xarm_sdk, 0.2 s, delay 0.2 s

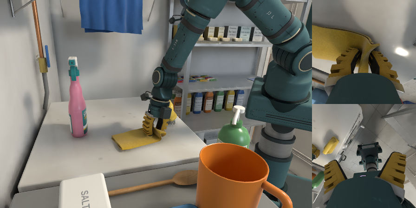R 510 30 295, 0 0 -100, 0 -100 0, 87. L 459 440 16, 10 15 -98, -52 -84 -18, 22. Camera 154 1051 375, 41 -84 -35, -89 -45 4
right.set_servo_cartesian([510.5, 30.0, 294.5, -180.0, 0.0, 0.0])
right.set_gripper_position(848)
left.set_servo_cartesian([458.5, 440.3, 16.0, -169.9, -0.3, -32.0])
left.set_gripper_position(211)

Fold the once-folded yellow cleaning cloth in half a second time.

right.set_servo_cartesian([511.0, 30.6, 294.2, -180.0, 0.0, 0.0])
left.set_servo_cartesian([457.7, 440.2, 13.1, -168.2, -0.3, -31.9])
left.set_gripper_position(112)
